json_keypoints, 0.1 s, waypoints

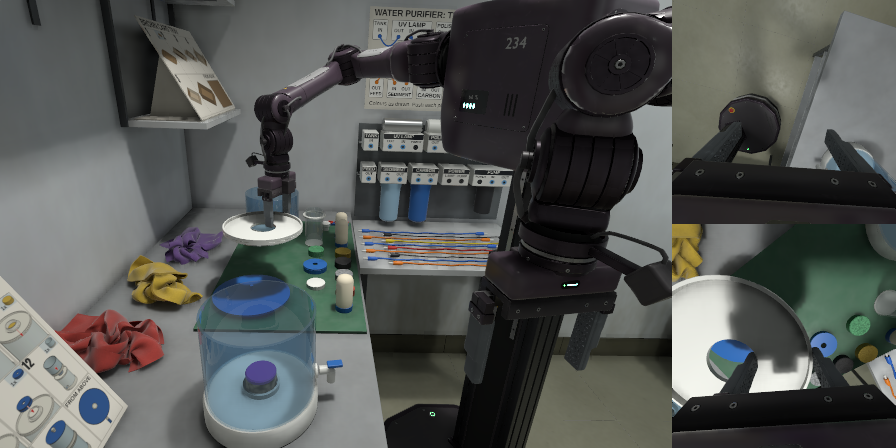R 359 -442 953, 0 0 -100, -84 -54 0, 69. L 383 298 1048, 0 0 -100, 94 -33 0, 110. Base. Camera 726 469 1322, -48 -80 -36, -86 50 3
{"right": {"points": [359.4, -441.8, 1072.7, 396.7, -417.4, 952.8, 322.2, -465.8, 952.7]}, "left": {"points": [383.3, 298.2, 1168.1, 444.0, 276.2, 1047.8, 321.4, 319.5, 1048.3]}, "base": [0.0, 0.0, 0.000]}

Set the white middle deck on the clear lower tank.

{"right": {"points": [396.2, -359.3, 1102.7, 429.4, -337.3, 982.8, 363.1, -380.5, 982.6]}, "left": {"points": [383.2, 298.0, 1168.1, 443.7, 275.9, 1047.9, 321.5, 320.0, 1048.4]}, "base": [-0.1, -0.5, 0.001]}
